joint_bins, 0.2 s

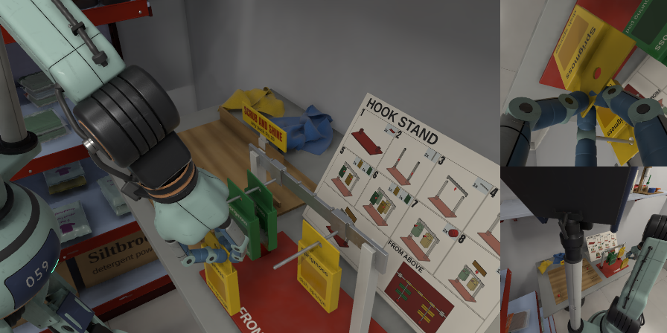R joints 18 15 106 29 47 -83, 482 -76 235, 22 26 -94, 65 68 34, 4, tips 0 -3 143, 10 9 149, -10 9 149. Torso joints 280. Base. Camera 641 -471 672, -23 78 -58, 97 25 -4

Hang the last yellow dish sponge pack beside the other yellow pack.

134 146 97 124 141 130 0 128 128 128 128 128 128 128 128 128 128 128 128 128
